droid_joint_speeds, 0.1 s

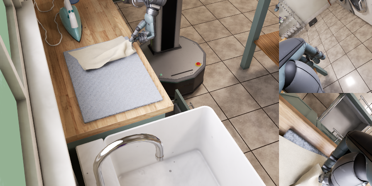R joints 12 15 108 -13 -110 -99, 525 -478 924, 17 -89 -42, 6 44 -90, 0, tips 15 47 149, 20 62 150, 8 53 75, -12 51 66, -26 50 61. L joints 32 13 97 9 -91 10, 729 266 1005, 0 0 -100, -100 0 0, 114, tips 18 13 147, 25 -124 148, 5 -124 149, -15 -125 145, -33 -123 122. Torso joints 869. Camera 1721 -848 1879, -64 21 -73, 34 94 -3

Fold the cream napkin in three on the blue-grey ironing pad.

[0.09, 0.17, 0.21, 0.08, -0.19, -0.02, 1.00, 0.000, 0.000, 0.000, 0.000, 0.000, 0.000, 0.000, 0.000, 0.000, 0.000, 0.000, 0.000, 0.000, 0.000, 0.000, 0.00, 0.00, 0.00, 0.00, 0.00, 0.00, 0.00, 0.000, 0.000, 0.000, 0.000, 0.000, 0.000, 0.000, 0.000, 0.000, 0.000, 0.000, 0.000, 0.000, 0.000, 0.000, 0.000]
